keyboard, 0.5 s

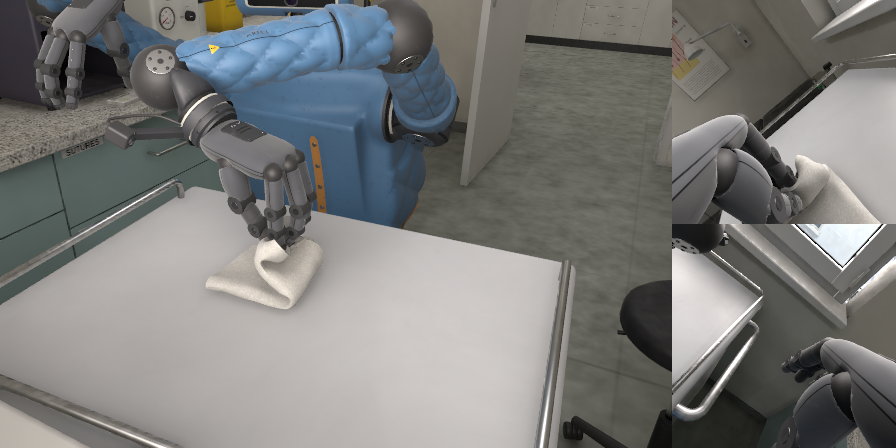R -335 216 817, 0 100 0, -46 0 -89, 96, tips 17 -13 122, 29 106 124, 6 107 125, -18 107 121. L -56 306 553, 28 95 -16, -82 32 46, 1, tips 16 -30 124, 24 -48 124, 6 -48 125, -13 -47 121. Camera 1282, 1 46 89, 100 -2 0

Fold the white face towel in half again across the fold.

L> a21 f15 w3 x1
